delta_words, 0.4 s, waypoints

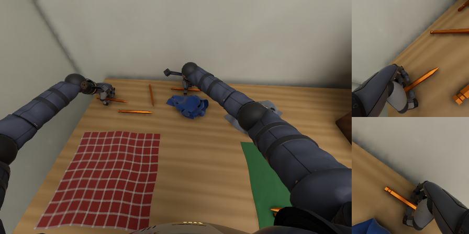R 56 550 625, 0 100 0, 11 0 99, 14, tips 17 26 106, 17 68 108, 6 43 75, -10 40 66, -21 39 60. L -348 551 543, 1 100 0, -19 0 -98, 14, tips 18 -26 106, 18 -68 107, 6 -43 74, -10 -40 66, -21 -39 59. Base. Head -5 52. Camera 549, 0 79 62, 100 0 0

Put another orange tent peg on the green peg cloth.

R down 5 close 1t500502500i500498500m500500500r500500500l500499500 L down 4 close 2t499497500i499502501m500500499r500500500l500500500
